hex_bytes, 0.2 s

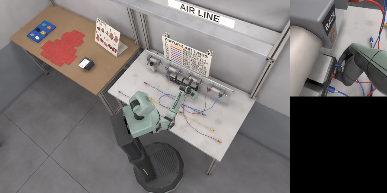R 186 1878 1102, -4 78 62, 70 47 -54, 0, tips 20 42 127, 25 67 131, 8 55 76, -13 52 67. Base. Camera 1925, -13 86 50, 99 15 0

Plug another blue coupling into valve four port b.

7F78017F98037EC7F8FFC800800800800800800800800800800800800800800800
